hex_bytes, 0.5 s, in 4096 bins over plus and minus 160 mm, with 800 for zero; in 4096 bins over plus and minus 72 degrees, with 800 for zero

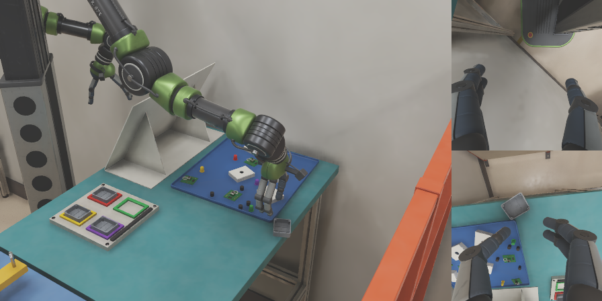R 125 735 999, -1 100 0, -54 -1 -84, 53, tips 0 -36 145, 12 34 147, -12 34 146. L -433 750 1673, 12 99 1, -99 12 -8, 126, tips 0 75 145, 12 -74 147, -12 -74 147. Base. Camera 1695, 0 50 86, 100 -1 0

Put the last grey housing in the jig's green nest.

87C72192D7FE7FBC78927800800800800800800800800800800800800800800800000800800800800800800800800800800800800
